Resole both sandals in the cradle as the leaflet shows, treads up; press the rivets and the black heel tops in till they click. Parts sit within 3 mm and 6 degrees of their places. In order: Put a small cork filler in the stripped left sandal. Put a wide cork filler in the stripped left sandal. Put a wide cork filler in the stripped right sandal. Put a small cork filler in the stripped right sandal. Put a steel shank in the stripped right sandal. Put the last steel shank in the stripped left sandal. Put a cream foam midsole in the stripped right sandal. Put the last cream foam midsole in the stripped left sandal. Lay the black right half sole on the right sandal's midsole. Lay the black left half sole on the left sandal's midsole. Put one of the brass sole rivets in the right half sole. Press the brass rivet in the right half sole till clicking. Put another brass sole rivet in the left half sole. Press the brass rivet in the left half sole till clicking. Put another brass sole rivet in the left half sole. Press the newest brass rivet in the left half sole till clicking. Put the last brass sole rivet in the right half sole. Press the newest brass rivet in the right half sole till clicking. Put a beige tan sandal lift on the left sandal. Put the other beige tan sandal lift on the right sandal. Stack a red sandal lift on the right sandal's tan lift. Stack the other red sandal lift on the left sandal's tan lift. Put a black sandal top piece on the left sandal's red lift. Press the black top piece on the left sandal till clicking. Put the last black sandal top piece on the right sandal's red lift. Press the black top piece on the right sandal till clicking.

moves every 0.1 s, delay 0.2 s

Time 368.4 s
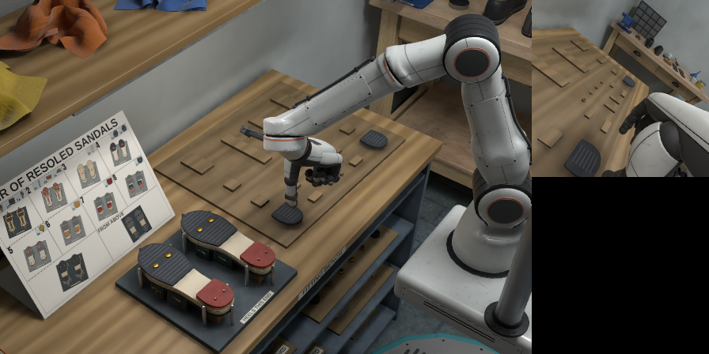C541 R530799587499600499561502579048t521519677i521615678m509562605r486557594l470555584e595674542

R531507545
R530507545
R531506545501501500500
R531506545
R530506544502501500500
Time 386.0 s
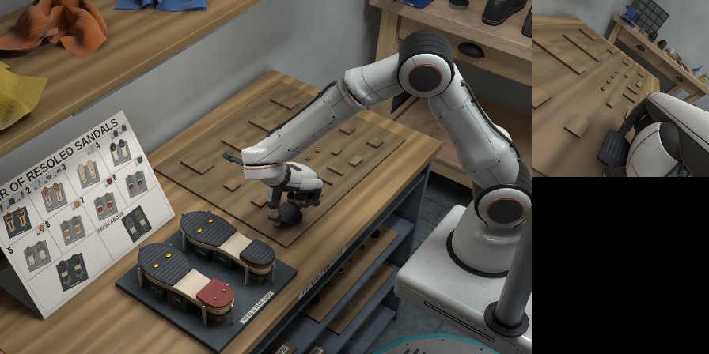C541 R519819586499600500564501577036t522525676i522605677m509561601r486557590l470556581e576684545

R495474489m500500496r500501496l500501497
R488469476t501517498i502484498m500500496r500501496l500501497
R483469466t501514498i502486498m500500496r500501496l500501497
R481471461t501512498i502488498m500501496r499501496l500501497
R480473458t501508499i501491499l500501497
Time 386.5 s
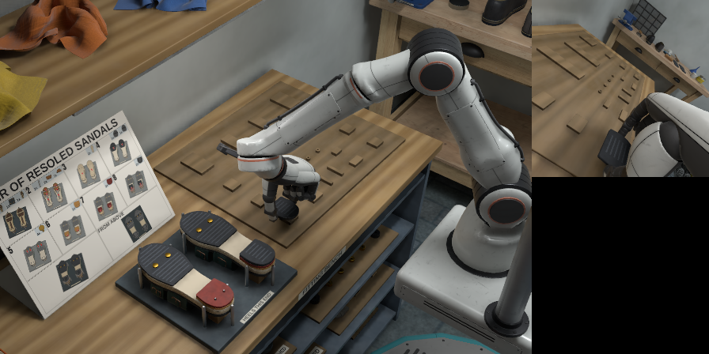C541 R515807579499600500564501577035t521527676i521605678m509561594r486558584l470558576e580682542

R479477457t500506499i500493499m500502498r499502498l500501498
R477482455499499500500t500505499i500494499
R477489454r500502499
R476494453t500508499i501493499
R476498453t501512499i502490499r500501500
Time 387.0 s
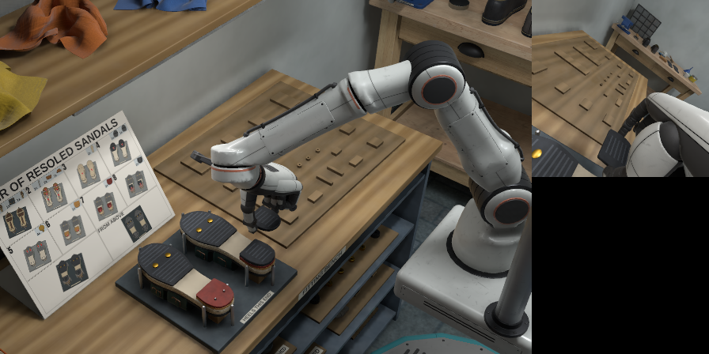C541 R502795555499600501563500577038t521525676i521606678m509563590r486560580l469559573e578683534

R476500452499499500500t501516498i502485498
R476501452t501516498
R476501452m500501499r500501499
R476501453499499501500t501513498i501487498
R478503455t501511499i501489499
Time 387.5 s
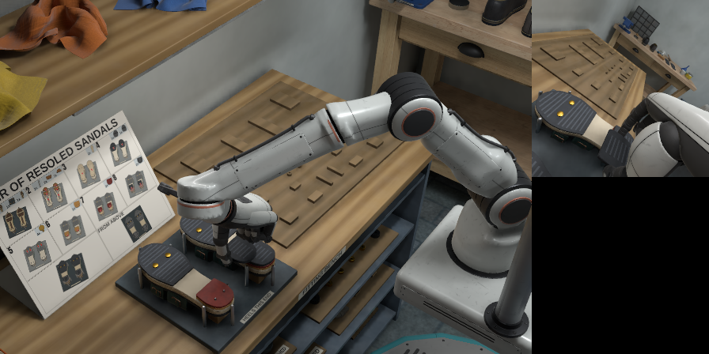C541 R488794529500600501563499578037t521526676i522605678m509563590r486560580l469559573e567693523

R481505461t501509499i501491499
R486508472t500508499i500492499
R493510485t500506499i500493499
R497509495t500505499i500495499m500499502r499500501l501500501
Rt500504500i501496500m500499504r500499503l501499503
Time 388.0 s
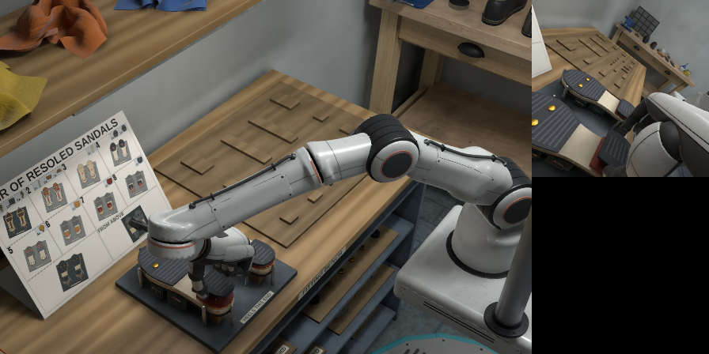C541 R478797509500600501562499578038t522526676i521606678m509564589r486561580l469559572e557708513

R501500500t500506500i501495500m500499505r500498504
Rt500510499i501491499m500500503r500499502
Rt501512498i501488498m500500499r500500499l500500499
R501500500t501509499i501491498m500501497r500501497l500501498
R502502500501499499500t501507499i501493499
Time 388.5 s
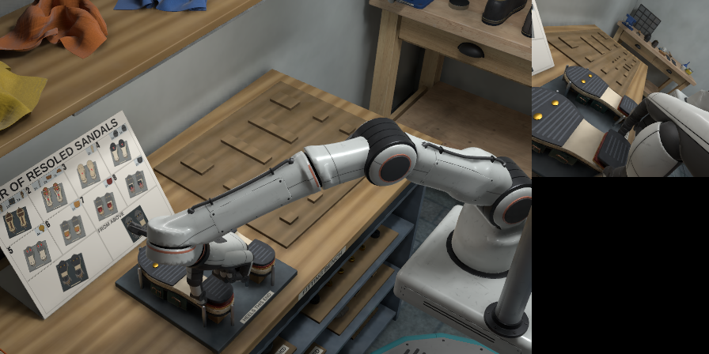C541 R477799508499600500562500578039t521525677i521607679m509563594r486559583l469558575e556710512

R502503501t501508499i501492499m500500499r500501499
R501502500t500512499i501488499
R501501501t501517498i502483498
R502501501i502483497m500500499r499500499
R502501501t501515498i501485497r499501499l500500499
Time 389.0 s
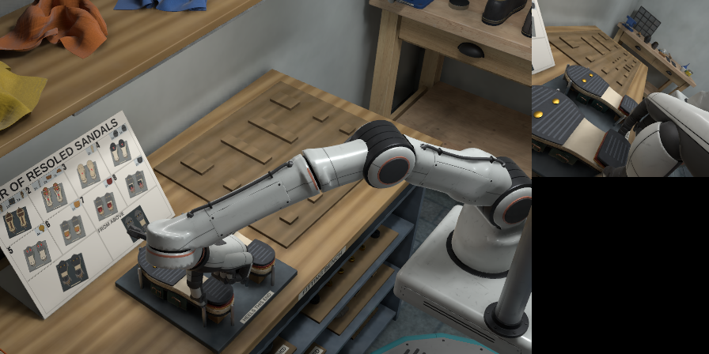C541 R477800508500600501562499579039t521525677i521607678m509563591r486561581l469559573e555711511

R501501500t501511498i501489498m500501498r499501498
Rt500509499i500491499
Ri501491499
Rt501511499i501489499
Rt501512498i501488498
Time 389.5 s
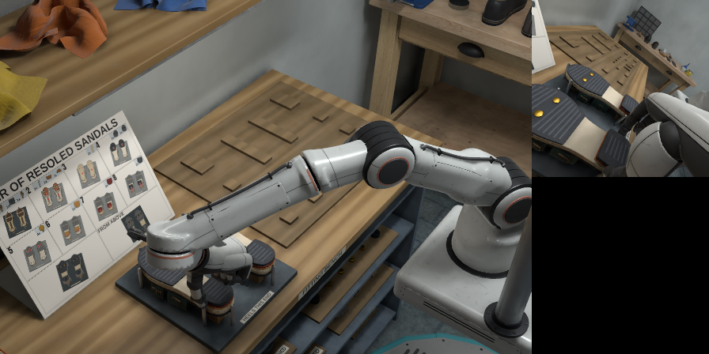C541 R477801508500600501562499579040t521525677i521607678m509564589r485561579l468559572e555711511

hold
Rt500506499i500494499
Rt500500501i501500500
Rt500499500i501501500
Rt500498500i500502500
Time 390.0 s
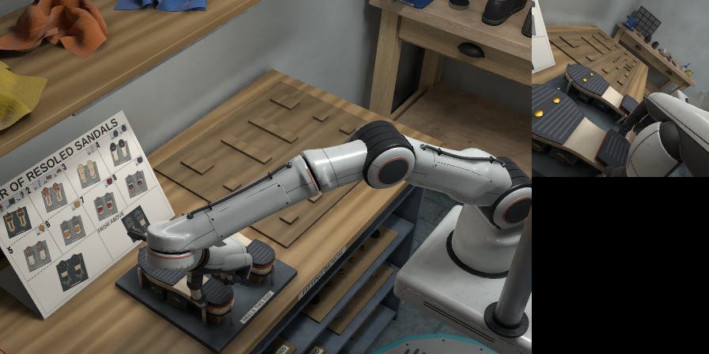C541 R477801508500600501562499579040t521524676i521607678m509564589r485561579l468559572e555711511

Rt500498500i500502500
Rt500497500i500503500
Rt500497500i500504500m500500501r500500501l500500501
Rt500499500i500503500m500499507r500499502l500499502
Ri500501500m500499508r500497508l501497508
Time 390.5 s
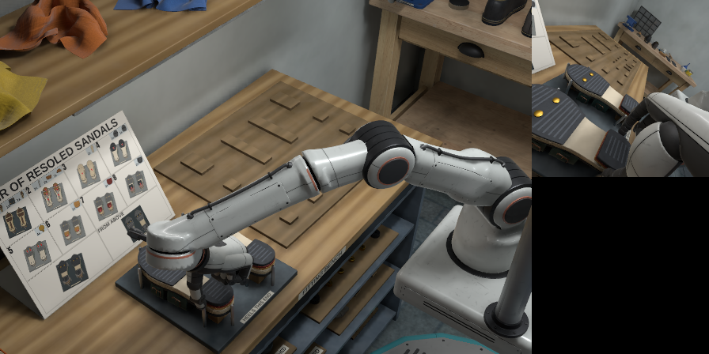C541 R477801508500600501562499579045t521521677i521611678m509564589r485561579l468559572e555711511

Rm500500508r500498505l501498505
R503497499m500500508r500498509l502498508
R505492498m500499507r500499507l501499506
R506488497500500501500m500498506r500499507
R506487496499500501500r500500503
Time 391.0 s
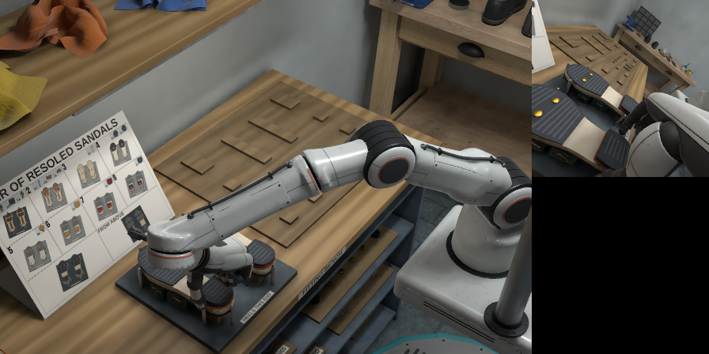C541 R478800508500600501562499579046t521520677i521612678m509563601r486558589l469556581e555711511

R505491497r500500501
hold
hold
hold
Rt500506500i500494500
Rt500512500i500489500
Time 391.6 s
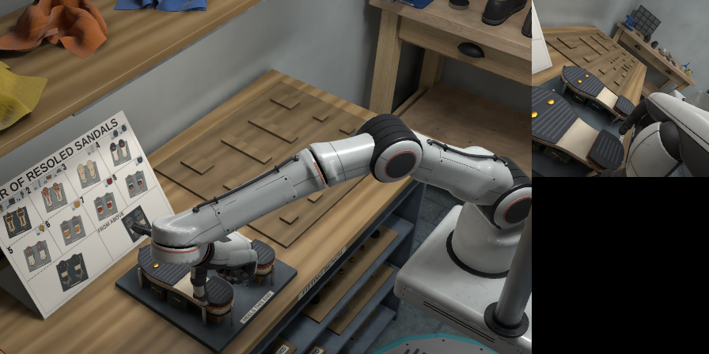C541 R479796507499600500562500579045t521520677i521612678m509562605r486557593l469555584e558708511

Rt500512500i500488500
Rt500511500i500487500
Rt500510500i500489500
Rt500503500i500494500
Rt500504500i500496500
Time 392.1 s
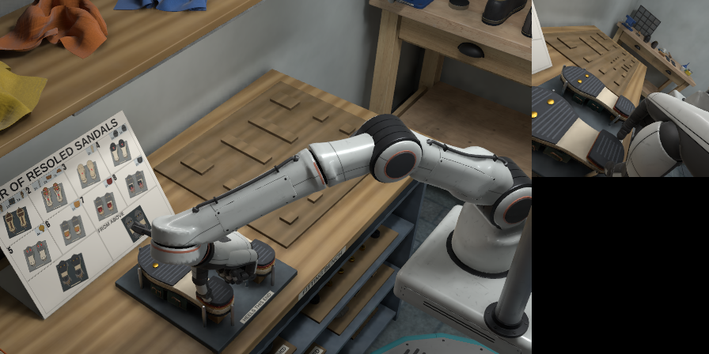C541 R479796507499600500562500579024t521534677i521597678m509561605r486557593l469555584e558708511

Rt500502499i500496499
Rt501511497i501488497m500500497r500500498l501501498
Rt500502499i500498499m499500500r500500501l501500500
R501500500t500500501i500503501
R501504500i499507502
